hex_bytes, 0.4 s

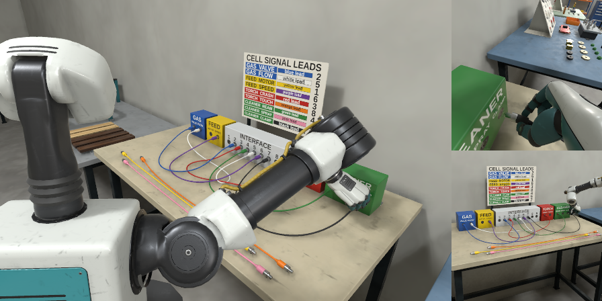R 414 529 763, 37 87 34, 67 0 -74, 3, tips 16 34 124, 16 59 125, 6 45 62, -10 43 56, -22 41 51. Base. Camera 587, 0 42 91, 100 -1 0

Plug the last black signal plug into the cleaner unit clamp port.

8607EC82F7F1800818FFF800800800800800800800800800800800800800800800800800800
